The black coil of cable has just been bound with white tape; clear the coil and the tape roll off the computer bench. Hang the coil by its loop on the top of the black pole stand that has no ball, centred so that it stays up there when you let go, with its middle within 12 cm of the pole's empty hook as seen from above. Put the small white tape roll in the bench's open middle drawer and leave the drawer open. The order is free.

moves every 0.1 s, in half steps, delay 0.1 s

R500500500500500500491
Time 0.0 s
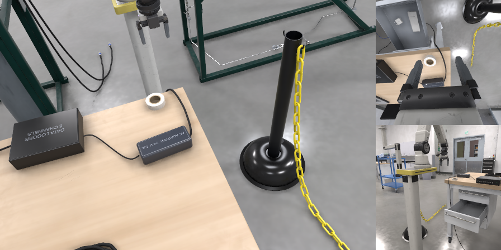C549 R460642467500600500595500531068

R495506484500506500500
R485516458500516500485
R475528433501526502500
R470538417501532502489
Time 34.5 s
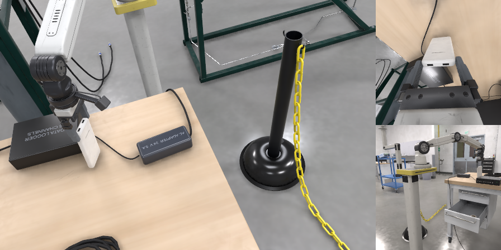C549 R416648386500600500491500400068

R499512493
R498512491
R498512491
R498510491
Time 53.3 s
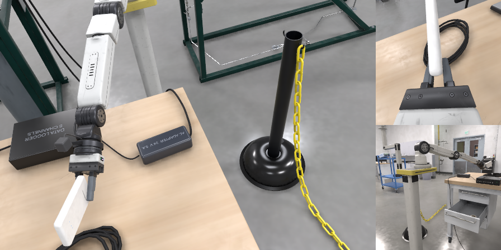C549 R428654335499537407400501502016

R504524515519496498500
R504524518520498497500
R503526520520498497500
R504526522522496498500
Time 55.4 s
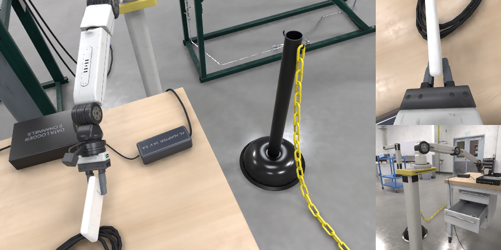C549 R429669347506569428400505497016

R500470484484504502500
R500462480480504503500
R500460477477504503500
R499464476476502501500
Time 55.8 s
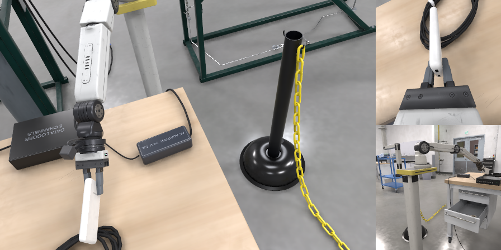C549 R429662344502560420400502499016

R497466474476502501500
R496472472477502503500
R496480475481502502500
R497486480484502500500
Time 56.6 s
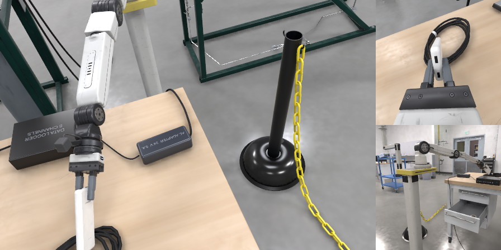C549 R428654336500539408400501500016

hold
R500500500500500500490
hold
R500500500502500499500
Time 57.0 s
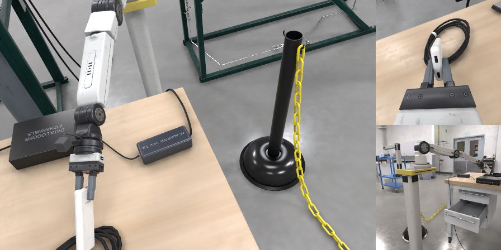C549 R428654336500539408400501501016

R498502501504500499500
R498502504507500499500
R498506507508500501500
R496506508510500500500
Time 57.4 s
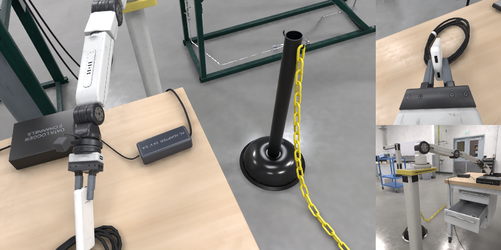C549 R428654336500540408400501501016

R496506511514500499500
R494506515514498499500
R494504515514500499500
R494502515514500499500
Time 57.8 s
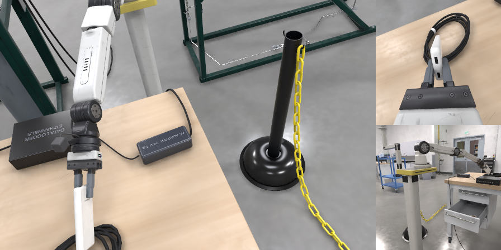C549 R427654337501546411400502500015

R495500517516500500500
R495500519516498500500
R495500519514498499500
R495498517513500500500
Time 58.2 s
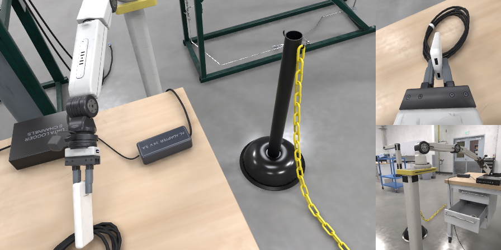C549 R427653340501553415400502500016

R495496517513500500500
hold
R498502507
hold
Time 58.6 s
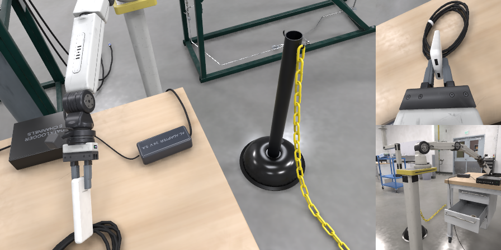C549 R426652342502557418400502500016

hold
R500502503500500500509
R502500499497500500500
R502496493494502502500
R501494489491502502500
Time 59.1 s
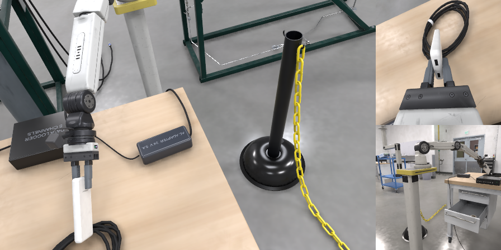C549 R426653342502557418400503500016

R503494488488502501500
R502494486488502501500
R504496486490500500500
R503496488490500500500
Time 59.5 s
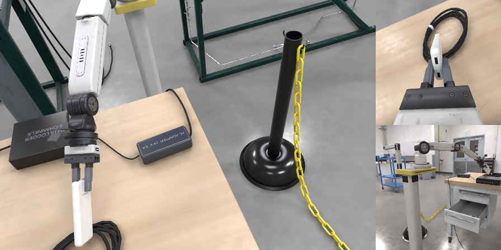C549 R426652340500551414400501501016

R503496488488500501500
R500498487488502501500
R501498489490502500500
R503498490490500500500
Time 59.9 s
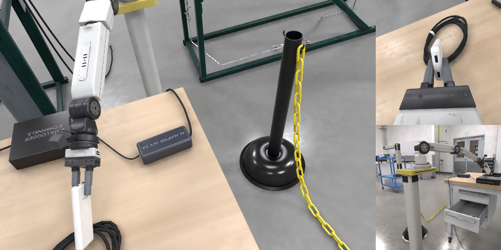C549 R427652337499545411400501502016

R502498493491500502500
R502498493493500501500
R501498494494500499500
R499500496494500499500
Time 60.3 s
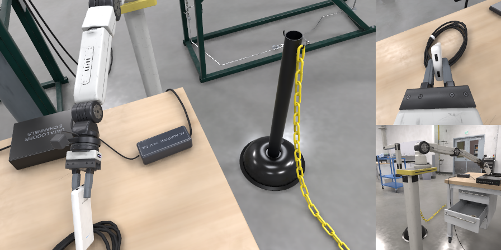C549 R427651336499539408400500502016

hold
hold
hold
R500498500500500500490
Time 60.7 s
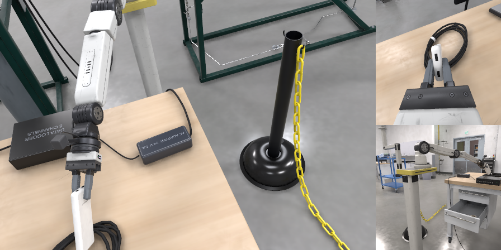C549 R427652335499537407400501502016

hold
hold
hold
hold
R500500503503500500500
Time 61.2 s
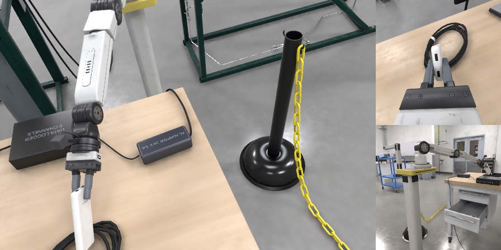C549 R427651335499537407400501502016

R498500504506500501500
R497500505507500499500
R496502508510498500500
R495502509513498500500
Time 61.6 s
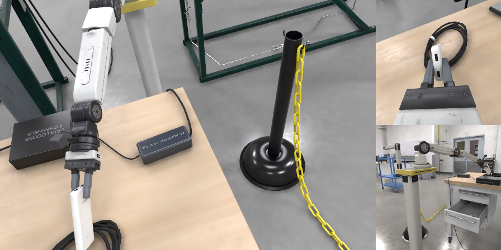C549 R427651336499540408400501502016

R494502512514500499500
R496502514514500499500
R494502512514498499500
R494502512514498499500
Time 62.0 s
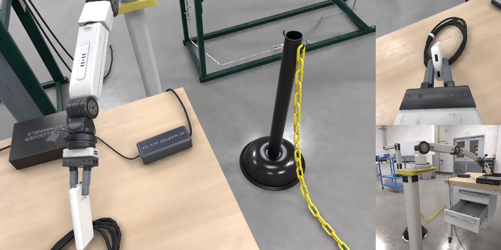C549 R426651337500547412400501501016

R494500512514498499500
R496500514514500499500
R496500514513500497500
R496500514513498497493
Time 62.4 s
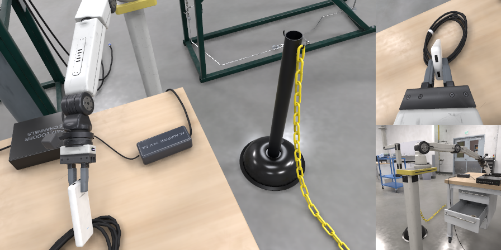C549 R425650339501553415400503500015

R496500511510498500492
R498502507506500501492
hold
hold
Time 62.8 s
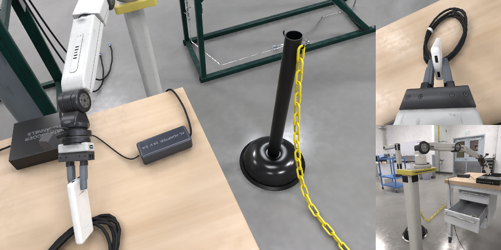C549 R425650340502556417400503500016

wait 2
R501490504
R503478508506498501500
R506472511510496500500
R507476509510496497500
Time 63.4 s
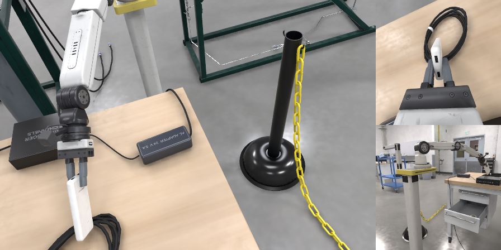C549 R425647342503559419400503499016

R506486511509498498500
R506494511509498498500
R503504508507498499500
R502508503
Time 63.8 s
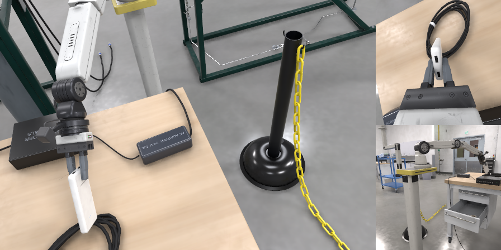C549 R427645344505565424400505497016

hold
R500502500
hold
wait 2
R500502497497500500509
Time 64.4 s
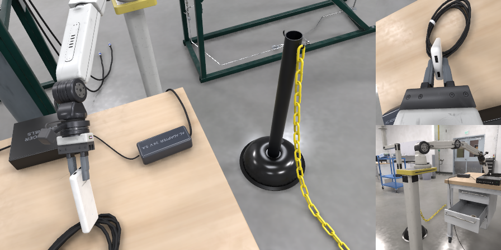C549 R427646344505566425400505497016

R500506497494502499500
R502508496491502502500
R502510496490502503500
R500512497490504503500
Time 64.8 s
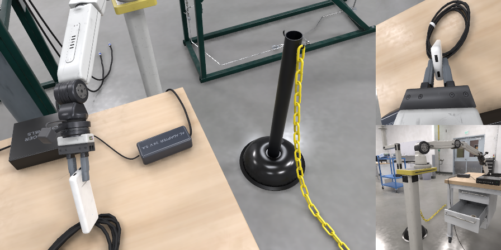C549 R427647343504563422400504498016

R500514497490504503500
R500514497490504503500
R499516498490504503500
R499516498491504502500
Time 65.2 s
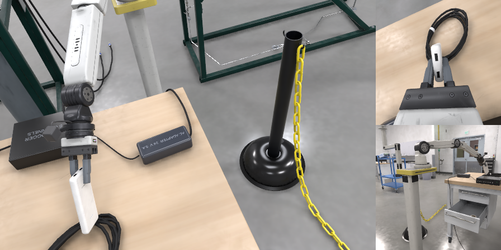C549 R427647342501556417400503500016

R499516498492502503509
R499516498491502505500
R496516498490502503500
R499514498491502502500
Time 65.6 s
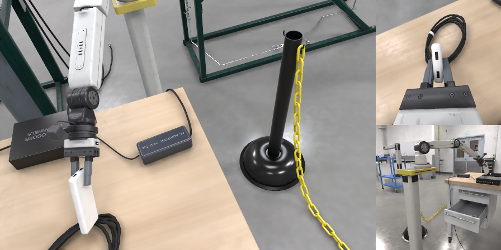C549 R427648342499549413400501502017

R497514500494502502500
hold
hold
hold
